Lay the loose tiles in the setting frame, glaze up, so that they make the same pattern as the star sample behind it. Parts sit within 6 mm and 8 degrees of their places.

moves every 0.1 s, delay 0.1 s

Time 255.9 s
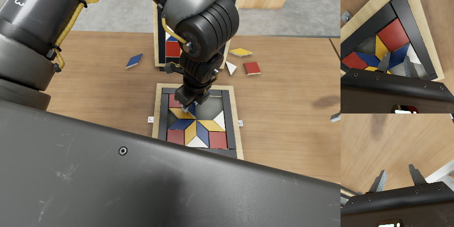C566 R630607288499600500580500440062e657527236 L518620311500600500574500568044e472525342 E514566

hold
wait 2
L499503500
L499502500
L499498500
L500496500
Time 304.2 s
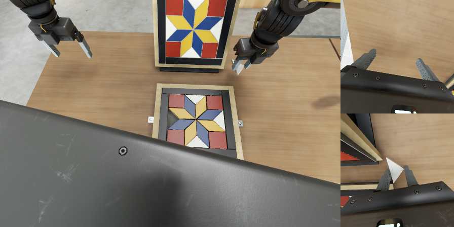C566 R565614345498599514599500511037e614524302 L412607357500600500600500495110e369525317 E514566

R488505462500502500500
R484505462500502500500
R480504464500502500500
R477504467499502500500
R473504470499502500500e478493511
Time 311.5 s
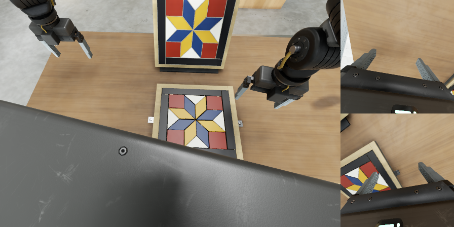C566 R573606309501600505596500472110e627514288 L412608357500600500600500495110e369525317 E514566

R552504507498505500500
R553504507499505500500
R551504507499504500500e522500468
R551504507499505500500e517495470
R549503507499505500500
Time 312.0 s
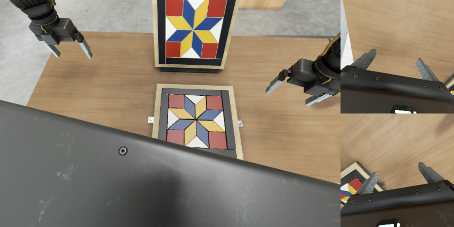C566 R598605313501600502594500465110e641516272 L412607357500600500600500495110e369525317 E514566

R545503506499505500500
R542504506499504500500
R535505505499504500500
R528504504500504500500
R519503503500503499500
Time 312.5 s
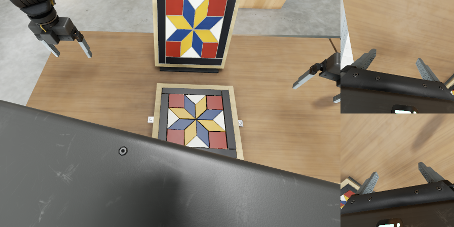C566 R618605315500600500591500458110e646518264 L412607357500600500600500495110e369525317 E514566

R514503502500502499500
R508504501
R504504501500501500500
hold
R500504500
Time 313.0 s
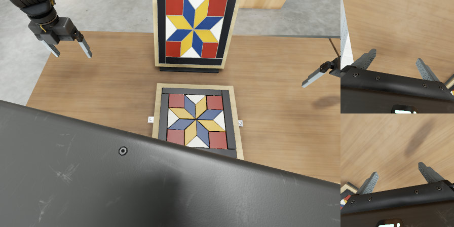C566 R623605316500600500589500455110e647519263 L412607357500600500600500495110e369525317 E514566

hold
hold
hold
hold
hold
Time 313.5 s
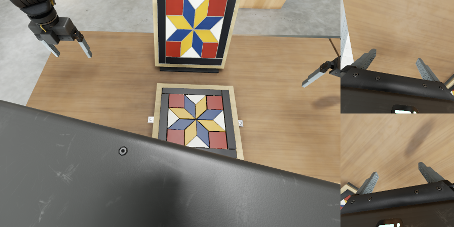C566 R623605316500600500589500455110e647519263 L412607357500600500600500495110e369525317 E514566

hold
hold
hold
hold
hold
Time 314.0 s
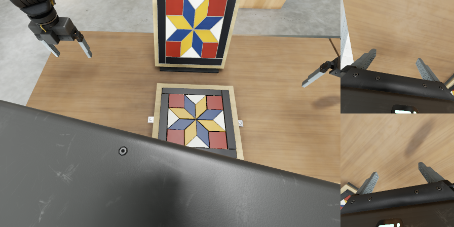C566 R623605316500600500589500455110e647519263 L412607357500600500600500495110e369525317 E514566

done
